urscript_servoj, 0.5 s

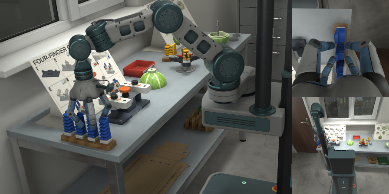R joints -85 49 38 72 0 70 -6, 456 442 89, 0 0 -100, 75 66 0, 50, tips 0 -34 157, 34 0 158, 0 34 158, -34 0 157. Torso joints 459. Base. Camera -302 1475 706, 43 -81 -40, -90 -43 -9
servoj([-1.4867, 0.8616, 0.6669, 1.2527, -0.0038, 1.2233, -0.0970])
rq_move(176)
set_thumb([0.000, -0.034, 0.157])
set_index([0.034, 0.000, 0.158])
set_middle([0.000, 0.034, 0.158])
set_ring([-0.034, 0.000, 0.157])
set_torso([0.459])
set_base([0.000, 0.000, 0.0000])

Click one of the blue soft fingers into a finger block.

servoj([-1.5315, 0.9161, 0.7295, 1.2621, -0.0023, 1.1484, -0.1072])
set_middle([0.000, 0.035, 0.158])
set_ring([-0.034, 0.000, 0.158])
set_base([0.000, 0.000, -0.0003])
